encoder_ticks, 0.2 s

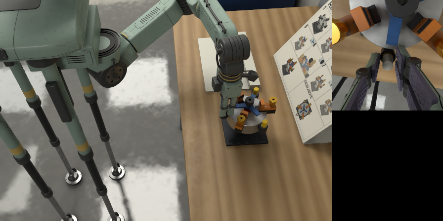R joints -37 109 72 113 -115 -99 91, 604 -169 124, 0 0 -100, 13 -99 0, 24. Torso joints 606. Base. Camera 409 -854 1009, 1 61 -79, 100 -6 -4
1630,3286,2864,3331,745,925,3088,24,606,0,0,2048

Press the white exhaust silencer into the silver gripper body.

1630,3286,2863,3331,745,925,3088,29,606,0,0,2048
